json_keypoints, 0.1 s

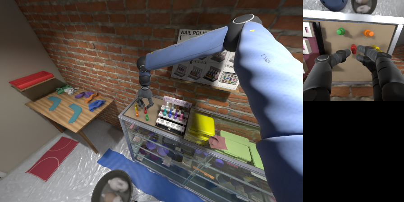R 745 48 1200, 2 4 -100, 43 90 4, 16, tips 0 -20 176, 15 19 178, -15 18 178. Base. Head 0 40. Camera 144 -4 1768, 76 0 -65, 0 -100 0
{"arm": {"points": [742.7, 43.6, 1319.7, 737.5, 32.1, 1199.0, 752.7, 64.4, 1200.5], "thumb": [0.0, -19.7, 176.5], "index": [15.2, 18.5, 177.8], "middle": [-15.2, 18.5, 178.0]}, "base": [0.0, 0.0, 0.000], "head": [-0.001, 0.701]}

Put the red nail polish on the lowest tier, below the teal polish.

{"arm": {"points": [742.6, 43.8, 1316.7, 737.6, 32.4, 1196.0, 752.8, 64.8, 1197.7], "thumb": [0.0, -19.8, 176.4], "index": [15.2, 18.6, 177.8], "middle": [-15.2, 18.2, 178.2]}, "head": [0.002, 0.701]}
